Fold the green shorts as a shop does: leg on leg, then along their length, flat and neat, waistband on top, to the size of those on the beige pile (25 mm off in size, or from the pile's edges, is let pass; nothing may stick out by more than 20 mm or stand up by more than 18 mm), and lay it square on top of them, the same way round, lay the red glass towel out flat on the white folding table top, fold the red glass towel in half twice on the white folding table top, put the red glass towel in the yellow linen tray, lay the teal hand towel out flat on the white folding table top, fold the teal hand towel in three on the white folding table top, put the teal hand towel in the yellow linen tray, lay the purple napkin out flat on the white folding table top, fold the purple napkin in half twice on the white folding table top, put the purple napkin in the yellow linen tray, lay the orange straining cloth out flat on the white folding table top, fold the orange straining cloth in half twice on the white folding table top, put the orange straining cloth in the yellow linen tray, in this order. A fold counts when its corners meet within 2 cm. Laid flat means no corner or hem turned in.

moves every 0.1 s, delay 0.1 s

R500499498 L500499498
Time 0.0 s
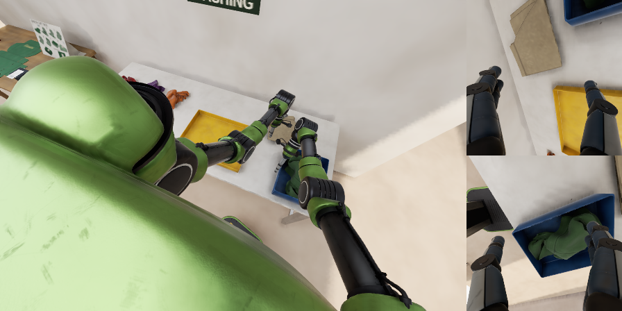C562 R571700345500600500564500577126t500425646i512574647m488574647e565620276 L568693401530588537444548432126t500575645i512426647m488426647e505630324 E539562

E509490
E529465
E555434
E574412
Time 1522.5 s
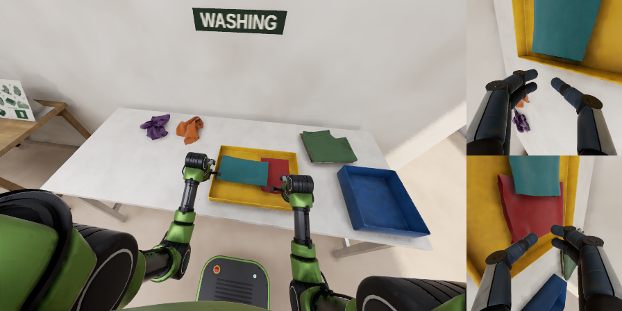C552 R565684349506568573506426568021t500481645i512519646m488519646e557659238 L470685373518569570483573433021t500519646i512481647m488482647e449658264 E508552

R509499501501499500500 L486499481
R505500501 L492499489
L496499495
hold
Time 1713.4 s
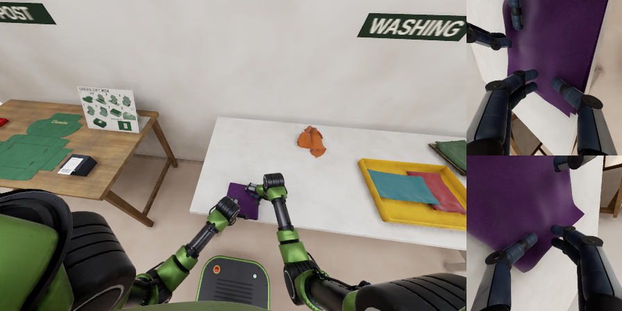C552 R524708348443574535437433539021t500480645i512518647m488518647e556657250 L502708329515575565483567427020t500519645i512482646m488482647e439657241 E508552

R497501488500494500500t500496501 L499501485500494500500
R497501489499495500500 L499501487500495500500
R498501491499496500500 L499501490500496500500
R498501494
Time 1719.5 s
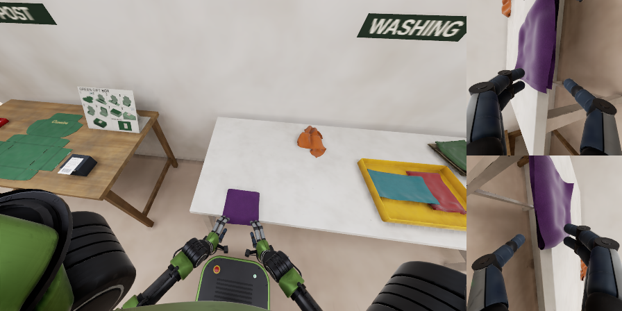C552 R525712302473543586506411546062t500460646i512539647m488539647e586643194 L491712306547544576493588453062t500540646i512461647m488461647e412641211 E508552

R501503502501500500500t500501500i500499500m500499500 L501503502502500500500t500499500i500501500m500501500
R501505503502500500500t500504499i500497499m500497499 L502505504503500499500t500496499i500503499m500503499
R501507504503500500500t500502500i500498500m500498500 L503507505504500499500t500498500i500502500m500502500
R501507506504500499500t500504500i500496500m500496500 L503507506504500499500t500496500i500503500m500504500
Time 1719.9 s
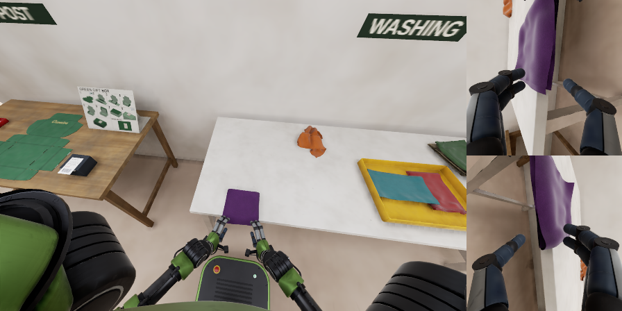C552 R526713302473542587506411545059t500462645i512538646m488537647e585643194 L491713307547542577494589455059t500538645i512463646m488463647e412641212 E508552

R501506507504500499500t500501500i500498500m500499500 L503508506505501499500t500499500m500502500
R502506507504500499500t500504500i500497500m500497500 L502507507505501499500t500495500i500503500m500503500
R502505508505500499500i500497500m500497500 L502506508505500499500t500497500i500503500m500503500
R502505509506501499500t500504500 L501505509506500499500t500496500
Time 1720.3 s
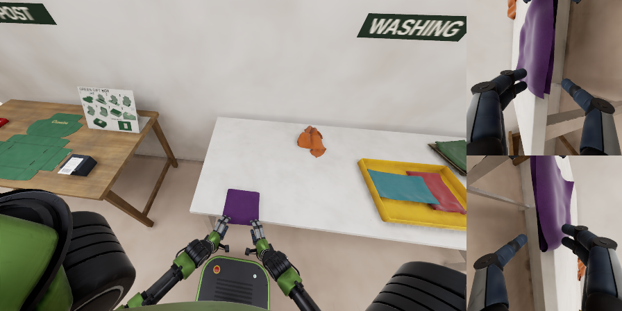C552 R526716305473538589505409540053t500465645i512535646m488535647e584644195 L492715309548537579495592461053t500535645i512465646m488465647e413643214 E508552

R501504510507500499500i500497500m500497500 L501503510507500499500t500497500i500503500m500503500
R501502509506500500500t500505500i500495500m500495500 L501502510507500499500t500495500i500505500m500505500
R501500508505500500500t500505500i500491500m500491500 L502499509506500500500t500495500i500509500m500509500
R501498506503500500500t500505500i500494500m500495500 L501498506t500495500i500510500m500506500
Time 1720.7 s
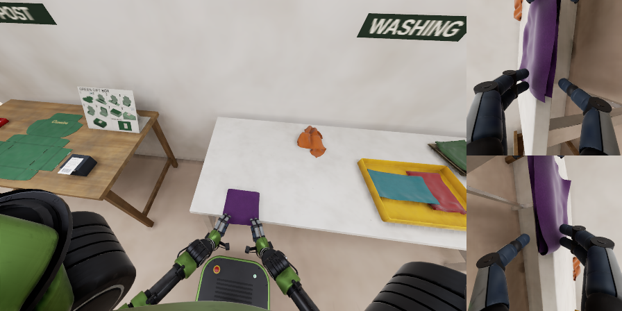C552 R527717308474531591505406533045t500469645i512531647m488531647e582645197 L493716313549530582496595468044t500531645i512469646m488469647e415644215 E508552

R500496504t500505500i500495500m500495500 L501496504t500495500i500505500m500506500
Rt500505500i500495500m500495500 Lt500495500i500504500m500505500
R500498501t500501500i500499500m500499500 L500498501t500498500i500501500m500503500
Rt500504499i500496499m500496499 Lt500494498i500505499m500506498
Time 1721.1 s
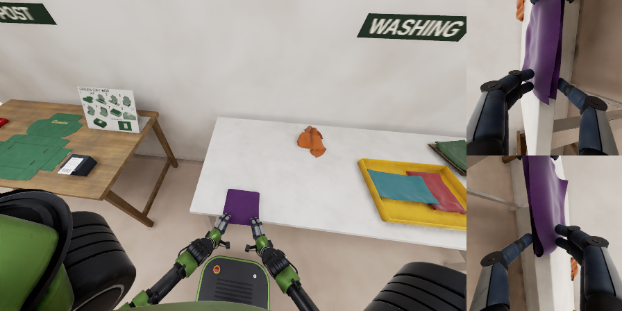C552 R527716309474529592504405531032t500475645i512524647m488524647e582646197 L493715314549529583495595470031t500525645i512476646m488477647e416645215 E508552

Rt500509497i500493498m500493498 Lt500498499i500502499m500502499
Rt500514496i500489497m500489497 Lt500493498i500505499m500505499
Lt500501501i500499501m500498501
Ri500494499 Lm500498501
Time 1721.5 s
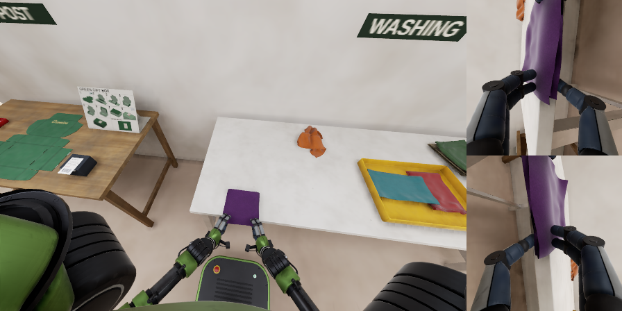C552 R527716310474529592504405531015t500485643i512516644m488517645e581646197 L493715314549529583495595470023t500520644i512480646m488481646e416644215 E508552

Rt500501501i500498501m500497501
Rt500497502i500501501m500499501
Ri500502501m500500501
Rt500497502i500501501 L500501501
Rt500498501i500501501
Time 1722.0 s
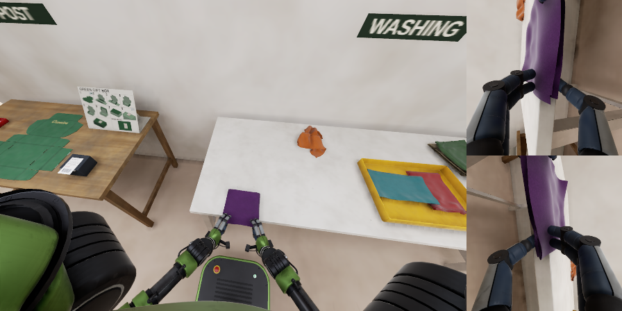C552 R527715310474529592504405531011t500486643i512514645m488515645e581646197 L493715314549529583495595470027t500523645i512478647m488478647e416644215 E508552

Rt500498501i500501501m500501501
hold
R500500501t500498501i500501501 L500499500t500498500i500502500m500502500
R500499501t500497501i500503501m500502501 L500498500t500494498i500505498m500505498
R500498502t500498501i500502501m500501500 L501497500499500500500t500499500i500501500m500501500
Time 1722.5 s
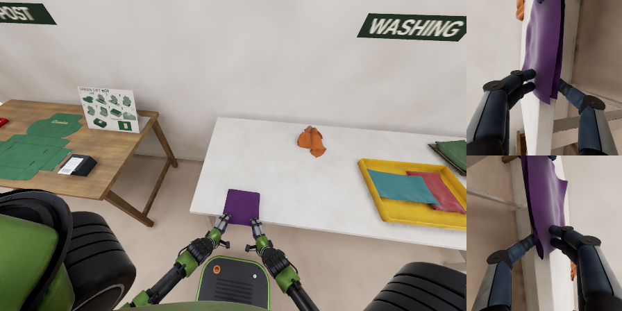C552 R527716310474529592504405531016t500483645i512516646m488517646e581646197 L493715315549529583495595470026t500522645i512479647m488479647e416645215 E508552

R500497502499500500500 L501496500498500500500t500496499i500504499m500503499
R500496502t500501500i500498500m500498500 L501496500497500500500t500499501i500502501m500501501
R500495501498500500500t500506498i500495498m500495498 L501496500497499500500t500497501i500504501m500504501
R500495501498500500500t500511496i500491497m500491497 L501495501497499500500t500497501i500504501
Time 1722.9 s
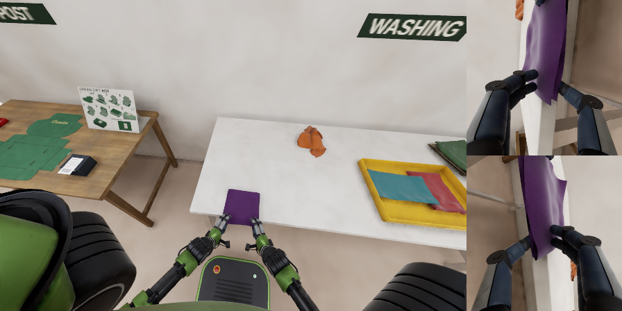C552 R527714310474530592504405532018t500482645i512516647m488517647e581646196 L493714315548531582495594468019t500518645i512482646m488482646e417644215 E508552

R500495500497500500500t500512495i500490496m500490496 L500495501497500500500t500496500i500505500m500505500
R500495500496500500500m500492498 L500495501496500500500t500495500i500506500m500506500
R500495500495500500500t500506498i500495499 L500495500495500500500t500495500i500505500m500506500
R500495500496500501500 L501495500496500500500t500495500i500506500m500505500
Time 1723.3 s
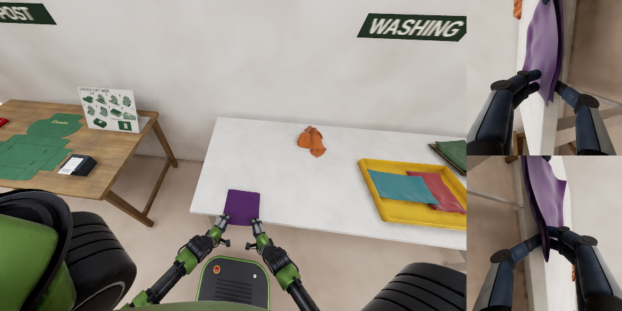C552 R527713310474534591504407536002t500491642i512509644m488510644e580646196 L493713315548534581496593464009t500514645i512488647m488487647e417644214 E508552

R500496501497500501500i500495499 L500496500497500501500t500495500i500506500m500506500
Rt500506498m500494498 L500497500498500501500t500495500i500506500m500506500
R500499500498500500500i500494498 L500498500498500500500t500495500i500506500m500506500
R500499500 Lt500494500i500507499m500507499
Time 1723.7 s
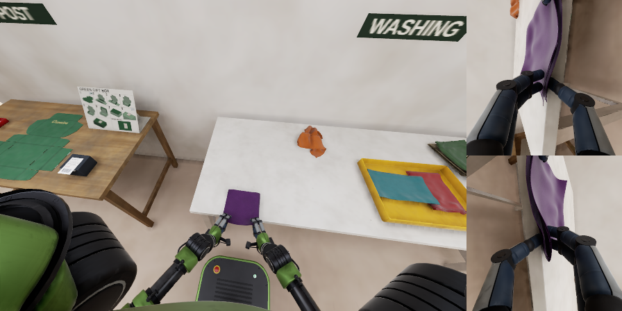C552 R527712310474536589505408539001t500491642i512509645m488510645e579646195 L493711315548537580495592460002t500510646i512492648m488491648e418644213 E508552

Rm500494498 Lt500498499i500508499m500508499
Lt500492497i500508497m500508497
Lt500486493i500512494m500512494
Lt500480491i500514493m500515493
Lt500481491
Li500515493
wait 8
R500496500 L500497501
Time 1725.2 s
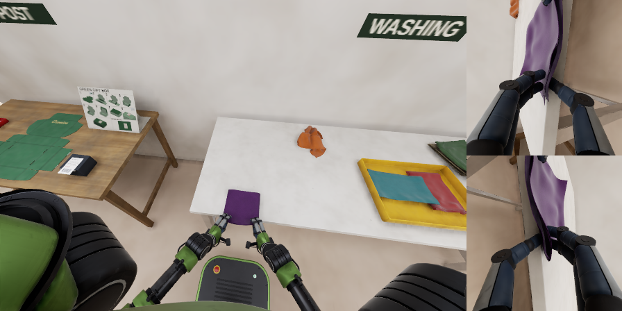C552 R527712310474537589505408540001t500491643i512508645m488510645e578646195 L493711315548538579495591459001t500511647i512494648m488492648e419645213 E508552

R500492500 L500493501
R501486501m500494498 L500487502
R501482502 L500482502
R501478502m500494498 L500479503501500501500
